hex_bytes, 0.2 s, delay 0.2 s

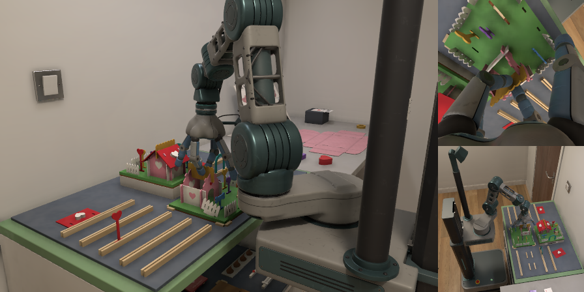R -44 347 987, -4 100 -4, -57 -6 -82, 1, tips 0 -9 156, 102 0 154, 0 11 158, -97 0 156. Base. Camera 470, 0 27 96, 100 0 0

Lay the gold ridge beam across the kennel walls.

800800800800800800D468007E780586F8007AA80081680377D80079F800800800
